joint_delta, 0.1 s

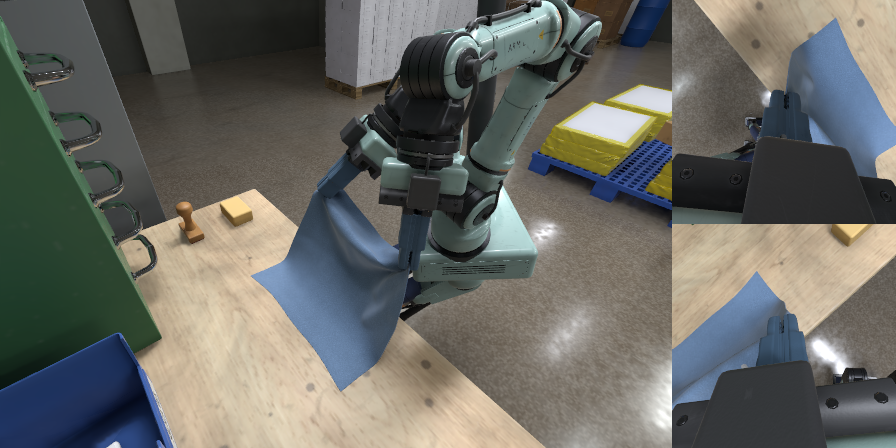R joints -86 52 -9 55 -46 75 71, 211 347 1052, 65 14 -74, 20 -98 0, 2. L joints 36 -30 -6 104 -24 70 45, 86 497 1049, 2 33 -94, 100 -6 0, 2. Torso joints 217. Camera 152 819 1354, 7 -78 -63, -99 -11 1

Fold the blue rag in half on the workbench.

R499448516473508533414498 L523470554418509632531498
